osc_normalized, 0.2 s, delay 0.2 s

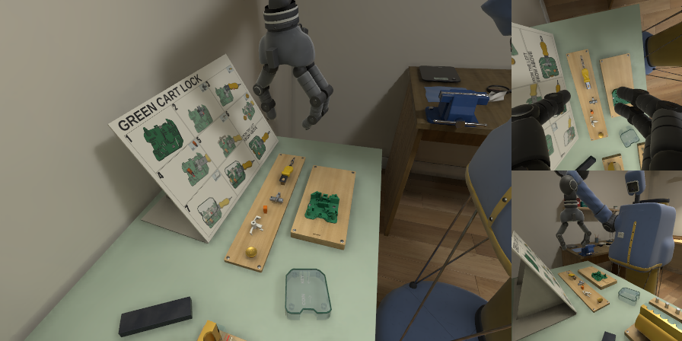R 593 9 197, -9 -5 -99, -94 33 7, 77, tips 0 -57 177, 15 42 173, -15 42 173. Camera 487 543 475, 28 -74 -62, -95 -30 -8

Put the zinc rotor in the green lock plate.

[0.007, 0.145, -0.244, -0.011, 0.017, 0.322, 0.42, 0.000, 0.048, -0.070, 0.000, -0.045, 0.005, 0.000, -0.045, 0.005]
